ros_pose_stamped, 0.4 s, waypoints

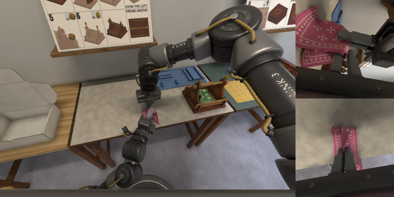R 501 -3 84, 0 0 -100, 25 -97 0, 4. L 462 -19 98, 94 -34 -9, 8 -3 100, 12. Base. Head 0 50. Camera 127 0 598, 64 0 -77, 0 -100 0
right_pose: {position: {x: 0.5010, y: -0.0025, z: 0.0844}, orientation: {x: 0.992, y: 0.125, z: -0.001, w: 0.002}}
right_gripper: {position: 0.0039}
left_pose: {position: {x: 0.4623, y: -0.0186, z: 0.0978}, orientation: {x: 0.603, y: 0.425, z: 0.387, w: 0.553}}
left_gripper: {position: 0.0125}
base: {forward: 0.0000, left: 0.0000, turn_left: 0.000}
head: {pan: 0.001, tilt: 0.873}

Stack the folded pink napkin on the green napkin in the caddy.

right_pose: {position: {x: 0.5010, y: -0.0025, z: 0.0843}, orientation: {x: 0.992, y: 0.125, z: -0.001, w: 0.002}}
right_gripper: {position: 0.0000}
left_pose: {position: {x: 0.4442, y: -0.0127, z: 0.0997}, orientation: {x: 0.603, y: 0.424, z: 0.387, w: 0.554}}
left_gripper: {position: 0.0161}
